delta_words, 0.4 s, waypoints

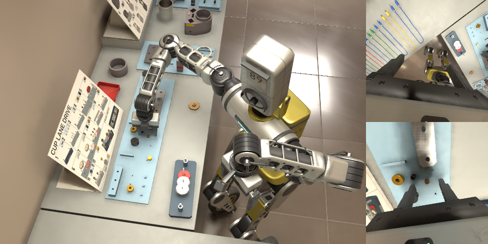R -168 1442 988, 0 100 0, 100 0 -7, 58. L 142 1008 501, 0 100 0, -52 0 85, 110. Base. Camera 1482, -1 81 59, 100 1 0

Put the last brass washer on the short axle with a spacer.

R down 10 tipaway 0 close 31 L away 1 B500500500
